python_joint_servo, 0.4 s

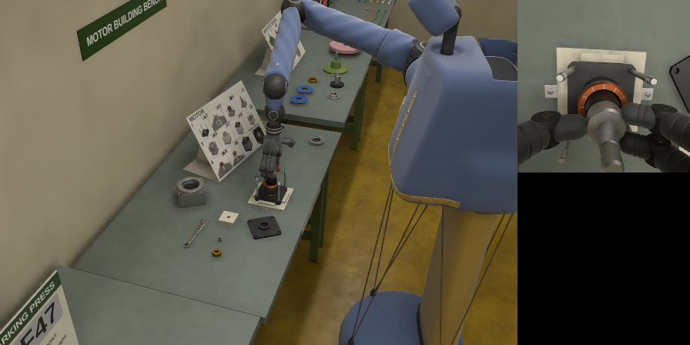R joints 104 30 -116 123 -64 -2 101, 610 -78 116, 2 7 -100, 20 98 7, 29, tips 0 -26 158, 15 25 161, -15 25 161. Torso joints 750. Base. Camera 417 1676 1319, 11 -82 -56, -99 -14 0
arm.servo_j([1.809, 0.532, -2.025, 2.150, -1.120, -0.031, 1.766])
arm.gripper.move(0.029)
arm.move_thumb(0.000, -0.026, 0.158)
arm.move_index(0.015, 0.025, 0.161)
arm.move_middle(-0.015, 0.025, 0.161)
torso.move(0.750)
base.move(0.000, 0.000, 0.000)

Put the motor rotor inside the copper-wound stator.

arm.servo_j([1.781, 0.529, -2.033, 2.139, -1.111, -0.061, 1.754])
arm.gripper.move(0.014)
arm.move_thumb(0.000, -0.011, 0.152)
arm.move_index(0.015, 0.012, 0.155)
arm.move_middle(-0.015, 0.012, 0.155)
